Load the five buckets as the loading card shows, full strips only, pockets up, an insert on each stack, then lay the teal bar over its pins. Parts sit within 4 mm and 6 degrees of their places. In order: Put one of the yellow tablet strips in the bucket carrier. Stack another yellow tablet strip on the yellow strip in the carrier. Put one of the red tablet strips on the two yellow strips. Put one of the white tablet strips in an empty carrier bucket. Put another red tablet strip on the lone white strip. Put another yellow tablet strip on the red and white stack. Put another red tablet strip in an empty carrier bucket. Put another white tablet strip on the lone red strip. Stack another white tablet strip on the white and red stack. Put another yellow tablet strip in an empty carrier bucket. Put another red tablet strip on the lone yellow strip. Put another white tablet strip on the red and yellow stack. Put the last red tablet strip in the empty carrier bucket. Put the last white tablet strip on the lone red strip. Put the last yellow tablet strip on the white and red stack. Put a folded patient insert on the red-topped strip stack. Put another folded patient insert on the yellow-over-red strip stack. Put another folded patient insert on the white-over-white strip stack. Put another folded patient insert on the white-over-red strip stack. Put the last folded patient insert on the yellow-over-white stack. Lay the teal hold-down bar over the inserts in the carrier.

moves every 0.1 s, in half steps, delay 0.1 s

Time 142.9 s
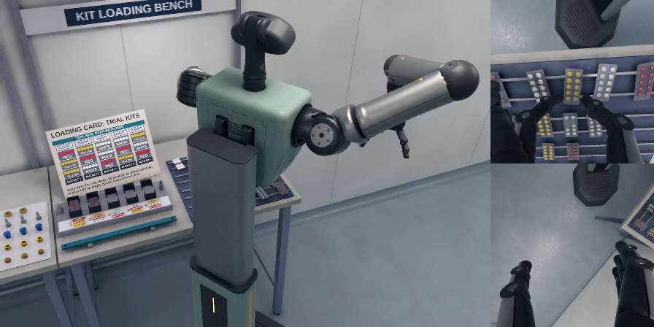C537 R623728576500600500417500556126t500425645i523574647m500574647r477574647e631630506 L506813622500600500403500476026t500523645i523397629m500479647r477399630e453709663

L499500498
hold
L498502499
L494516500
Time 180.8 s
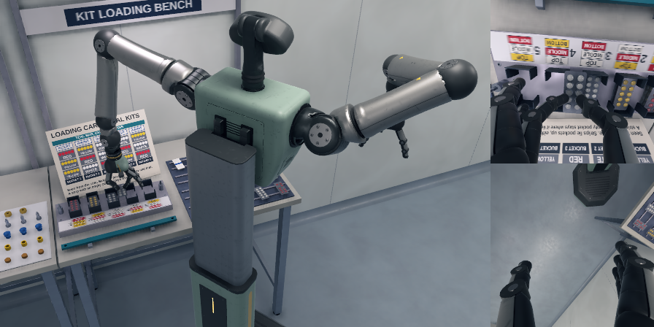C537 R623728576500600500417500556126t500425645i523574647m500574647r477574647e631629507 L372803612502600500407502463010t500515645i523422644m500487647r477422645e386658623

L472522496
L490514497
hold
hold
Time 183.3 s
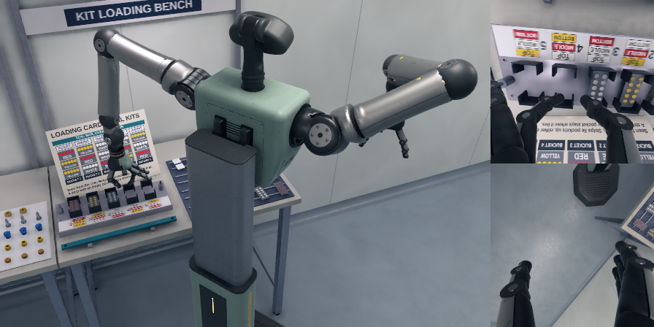C537 R623728576500600500417500556126t500425645i523574647m500574647r477574647e631629507 L386802617502600501407502463025t500522645i523397629m500480647r477398630e387654622

L598498527
L600498527r500498498
L606496531500500500500
L603496532
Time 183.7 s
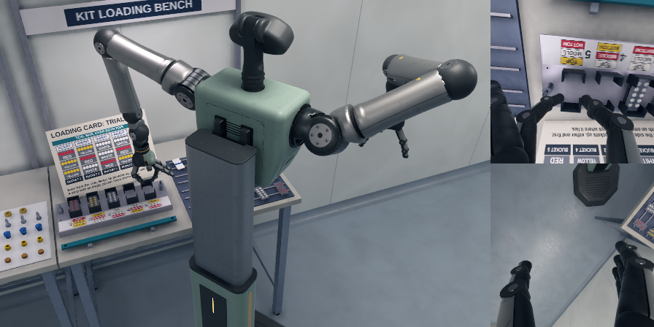C537 R623728576500600500417500556126t500425645i523574647m500574647r477574647e631630507 L408802623501600500407501463025t500522645i523397629m500480647r477399631e387656623

L601498532
L600502527
L603504526
L603506526
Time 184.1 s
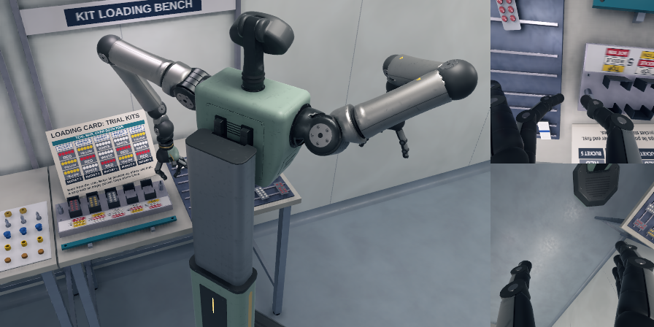C537 R623728576500600500417500556126t500425645i523574647m500574647r477574647e631630507 L431802630501600500407501463025t500522645i523397629m500480647r477399631e387666628

L598508529
L601506532
L601506532499500502500
L599508531
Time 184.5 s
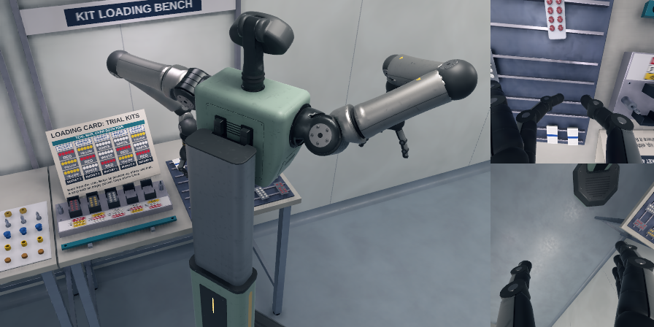C537 R623728576500600500417500556126t500425645i523574647m500574647r477574647e631630507 L453804636501600500407501463025t500522645i523397629m500479647r477399631e393685636

L597508530
L600506529e571582550
L600506527
L602508528
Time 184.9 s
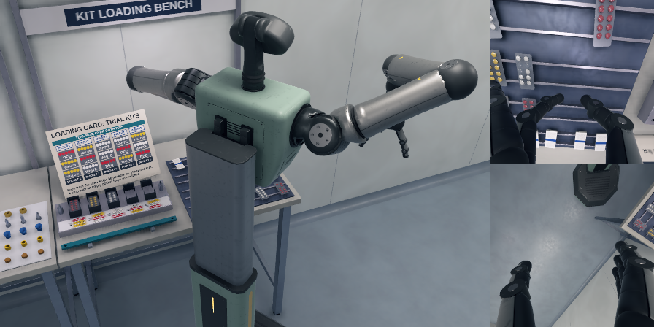C537 R623728576500600500417500556126t500425645i523574647m500574647r477574647e631630506 L476806643501600500407501463025t500522645i523397629m500479647r477399631e408703646

L602510528
L602510528e600548542
L597510526e604522545
L596510528e605500547
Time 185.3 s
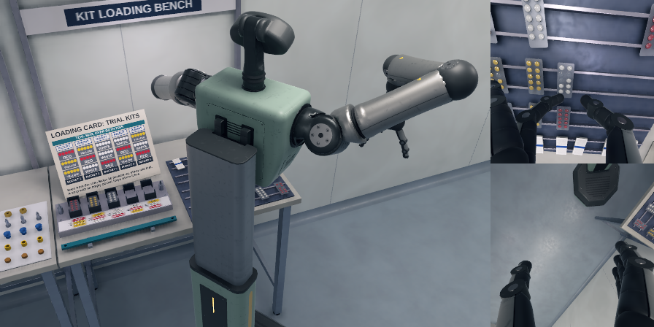C537 R623728576500600500417500556126t500425645i523574647m500574647r477574647e631630506 L498808649500600500407500463025t500522645i523397629m500479647r477399631e429714655

L584514525e596496536
L560518517
L535518510
L512510503
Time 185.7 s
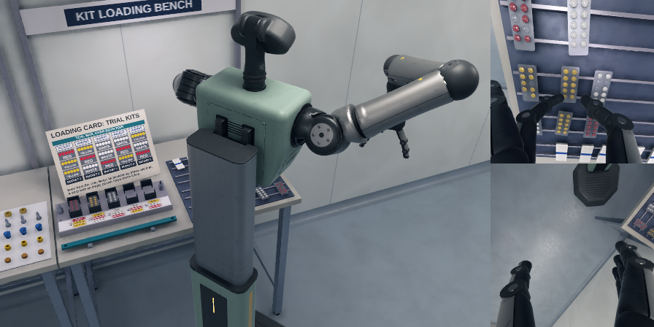C537 R623728576500600500417500556126t500425645i523574647m500574647r477574647e631630506 L513812654500600500407500463025t500522645i523397629m500479647r477399631e444714660

L500502500
hold
hold
hold
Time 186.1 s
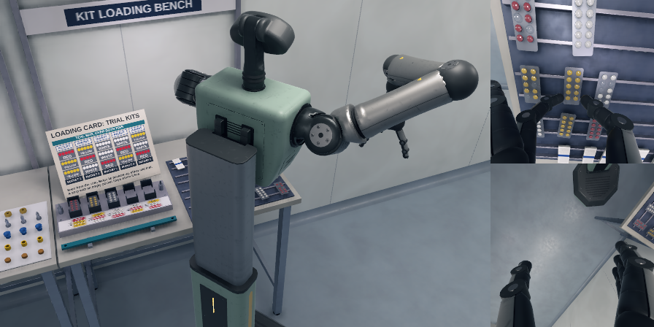C537 R623728576500600500417500556126t500425645i523574647m500574647r477574647e631630506 L513813654501600500407500463025t500522645i523397629m500479647r477399631e445715660

hold
L501514498
L503528497
L501530496
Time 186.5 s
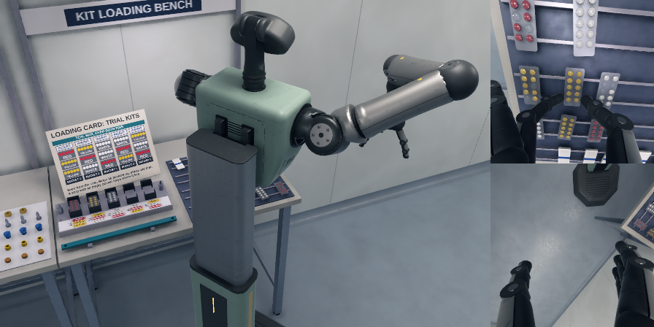C537 R623728576500600500417500556126t500425645i523574647m500574647r477574647e631630506 L514816654500600500407500463025t500522645i523397629m500479647r477399631e445716659

L501524496
L499514498
hold
L498498499
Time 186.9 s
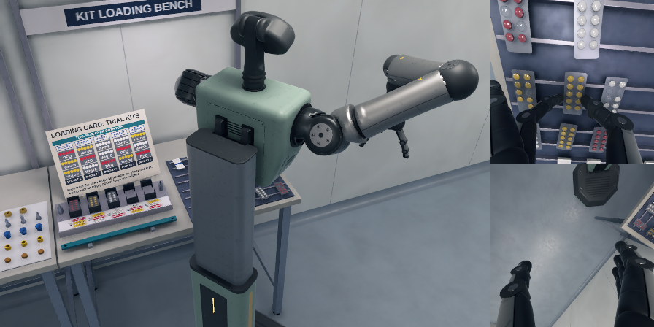C537 R623728576500600500417500556126t500425645i523574647m500574647r477574647e631630506 L514820653500600500407500463025t500522645i523397629m500479647r477399631e446718658

Lt500498500m500502500r500498498
Lt500495500m500505500
Lt500495500m500505500
Lt500495500m500506500
Lt500495500m500506500
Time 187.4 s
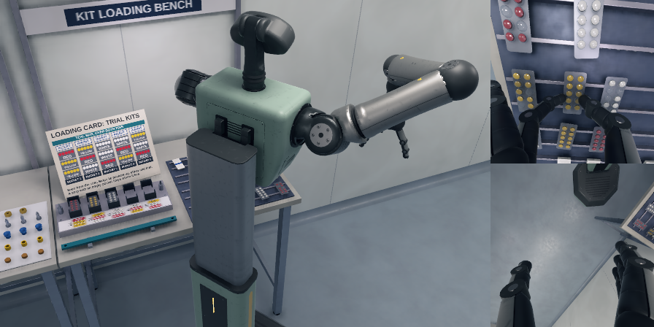C537 R623728576500600500417500556126t500425645i523574647m500574647r477574647e631630506 L514820654501600500407500463016t500518645i523397629m500484647r477400631e446718658

Lt500495500m500506500
Lt500495500m500506500
Lt500499500m500502500
Lt500494498i500501501m500509496r500499499
Lt500489495i500504504m500517492r500502501
Lt500486493i500508507m500522488r500505504
